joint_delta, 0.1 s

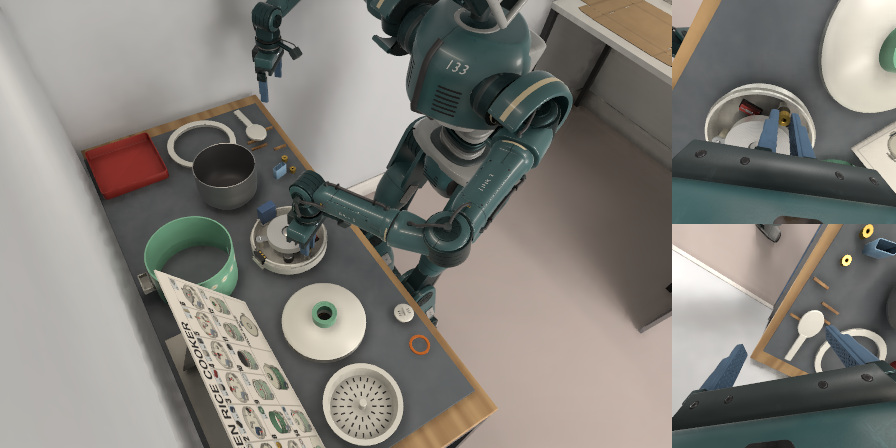R joints 80 94 -88 121 86 -82 72, 321 -422 155, 0 0 -100, 71 71 0, 110. L joints 74 23 -89 87 75 -83 6, 478 74 75, 0 0 -100, 85 52 0, 16. Torso joints 450. Base. Camera 806 659 1046, -35 -50 -79, -86 52 5

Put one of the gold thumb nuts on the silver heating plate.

L495500498497496505498485 B500500500
